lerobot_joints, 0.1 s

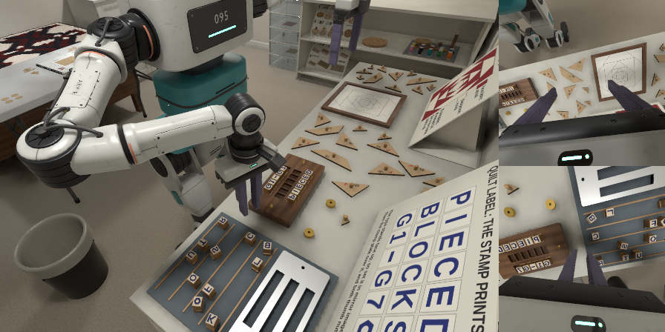R joints 73 52 -82 116 -101 90 80, 399 -215 858, 0 0 -100, -29 -96 0, 24. L joints 104 77 -82 123 -75 107 -132, 339 340 1037, 0 0 -100, 0 100 0, 128. Torso joints 354. Base. Camera 691 -540 1387, -49 56 -67, 77 63 -4
{"right_j1.pos": 73.0, "right_j2.pos": 52.5, "right_j3.pos": -81.7, "right_j4.pos": 116.4, "right_j5.pos": -101.3, "right_j6.pos": 89.8, "right_j7.pos": 79.9, "right_grip.pos": 19, "left_j1.pos": 104.4, "left_j2.pos": 77.4, "left_j3.pos": -81.5, "left_j4.pos": 122.8, "left_j5.pos": -74.6, "left_j6.pos": 106.9, "left_j7.pos": -132.0, "left_grip.pos": 100, "t1.pos": 353.9, "forward.pos": 0.0, "left.pos": 0.0, "turn_left.pos": 0.0}

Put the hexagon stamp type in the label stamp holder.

{"right_j1.pos": 72.4, "right_j2.pos": 56.1, "right_j3.pos": -80.6, "right_j4.pos": 115.9, "right_j5.pos": -100.9, "right_j6.pos": 89.3, "right_j7.pos": 85.1, "right_grip.pos": 19, "left_j1.pos": 104.4, "left_j2.pos": 77.3, "left_j3.pos": -81.6, "left_j4.pos": 122.7, "left_j5.pos": -74.7, "left_j6.pos": 107.0, "left_j7.pos": -132.0, "left_grip.pos": 100, "t1.pos": 353.9, "forward.pos": 0.0, "left.pos": 0.0, "turn_left.pos": 0.0}
